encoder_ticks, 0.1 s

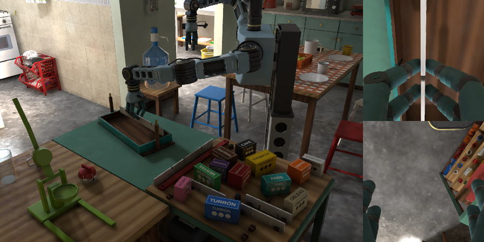R joints -14 128 30 118 -52 83 131, 385 -261 305, 0 0 -100, 0 100 0, 112, tips 19 -66 131, 19 66 131, -19 66 131, -19 -66 131. L joints 84 27 -96 57 -90 82 80, 591 210 70, -4 2 -100, 66 75 -1, 0, tips 19 7 130, 19 -8 131, -19 -8 130, -19 7 130. Torso joints 729. Base. Camera 122 1623 779, 16 -88 -45, -99 -16 -2
1893,3509,2392,3394,1461,2988,3534,112,19,-66,131,19,66,131,-19,66,131,-19,-66,131,3002,2355,957,2702,1026,2980,2956,0,19,7,130,19,-8,131,-19,-8,130,-19,7,130,729,0,0,2048

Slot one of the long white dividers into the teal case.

1893,3509,2392,3394,1462,2988,3535,112,19,-66,131,19,66,131,-19,66,131,-19,-66,131,2994,2352,958,2691,1025,2969,2950,0,19,-11,120,19,23,109,-19,23,110,-19,-23,109,729,0,0,2048
